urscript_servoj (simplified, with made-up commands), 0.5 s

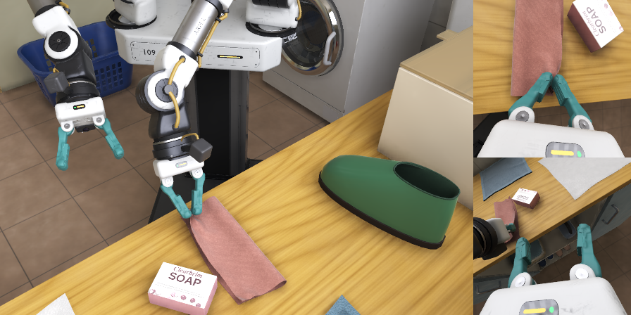R joints 46 52 66 103 59 -14 75, 627 -84 975, 77 36 -53, 42 -91 0, 72. L joints -11 52 12 70 -54 44 -99, 653 78 900, 51 30 -81, 50 -87 0, 0. Torso joints 601. Camera 1158 204 1467, -75 -8 -66, -10 99 1
right: servoj([0.7986, 0.9141, 1.1461, 1.8023, 1.0215, -0.2465, 1.3053])
right: rq_move(0)
left: servoj([-0.1842, 0.9052, 0.2051, 1.2290, -0.9419, 0.7683, -1.7198])
left: rq_move(253)
set_torso([0.601])

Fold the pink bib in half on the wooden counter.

left: servoj([-0.2024, 0.9058, 0.1848, 1.2721, -0.9635, 0.7376, -1.6679])
left: rq_move(255)
